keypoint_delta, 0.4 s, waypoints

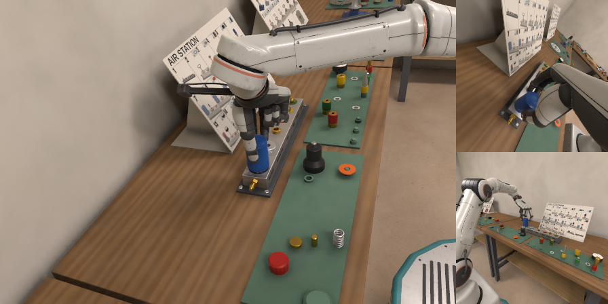R -1 496 706, 1 100 0, 21 0 98, 54, tips 22 29 177, 34 104 178, 9 104 178, -15 61 80, -31 59 72. Base. Camera 598, -8 58 81, 99 13 0

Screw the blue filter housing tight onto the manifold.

R501500499543499501451499500t500499500i500500500m500501500r500498509l501497510 B500500500
